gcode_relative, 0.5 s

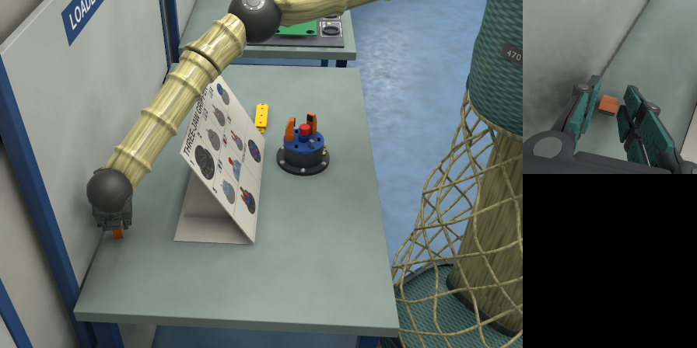R 936 -427 61, -13 -56 -82, -92 38 -11, 33. Base. Camera 1175 522 944, -44 -64 -63, -82 57 0

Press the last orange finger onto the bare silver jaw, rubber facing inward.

G91 G1 X-0.1 Y0.5 Z0.2 A0.0 B0.1 C0.5 S0.2
